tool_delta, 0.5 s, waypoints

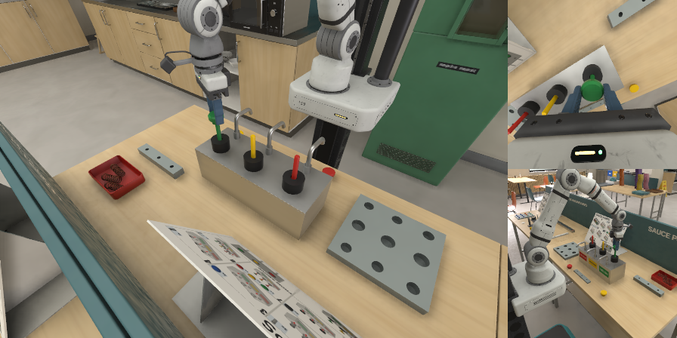R -106 319 533, 1 100 0, -43 0 90, 40. Base. Camera 556, -1 70 72, 100 2 0

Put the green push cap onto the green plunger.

R501500504500501500522
